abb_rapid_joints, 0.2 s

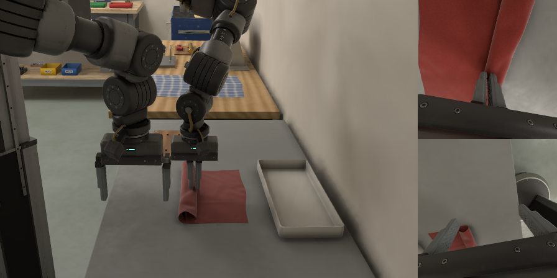R joints 84 4 -110 94 -70 -8 54, 458 -42 121, 0 0 -100, -82 -58 0, 110. L joints 73 26 -114 100 -62 -20 107, 431 195 30, 0 0 -100, -82 -57 0, 5. Torso joints 905. Base. Camera 998 -601 569, -51 77 -39, 83 56 2
T_ROB_R: MoveAbsJ [83.5,4.4,-109.6,94.1,-70.4,-7.9,54.3], vmax, fine, tool0;
T_ROB_R: g_MoveTo 110.0;
T_ROB_L: MoveAbsJ [73.2,25.7,-114.0,99.9,-61.5,-20.1,107.4], vmax, fine, tool0;
T_ROB_L: g_MoveTo 5.1;
Set_torso [905.1];
Set_base [0.0,0.0,0.0];

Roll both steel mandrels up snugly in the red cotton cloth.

T_ROB_R: MoveAbsJ [83.6,4.4,-109.6,94.0,-70.5,-7.8,54.3], vmax, fine, tool0;
T_ROB_L: MoveAbsJ [73.9,26.3,-113.7,100.3,-62.1,-19.7,107.4], vmax, fine, tool0;
T_ROB_L: g_MoveTo 7.5;
Set_base [0.1,0.0,0.0];
